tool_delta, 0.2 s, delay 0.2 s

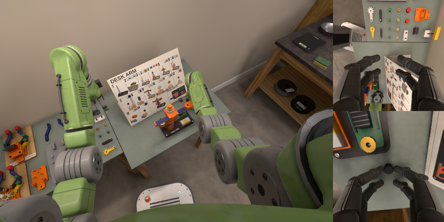R 164 853 524, 12 99 6, -40 -1 92, 21, tips 19 -18 146, 18 19 147, -18 18 147, -18 -19 146. L -289 597 368, 0 100 1, -49 0 87, 37, tips 19 27 146, 18 -26 146, -18 -26 146, -18 26 146. Base. Camera 871, 0 87 49, 100 0 0

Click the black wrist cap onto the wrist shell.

R500499501500500500480t500516494i500476491m500477491r500523492 L500500500500500500501t500500500i500500500m500500500r500500500 B500500500
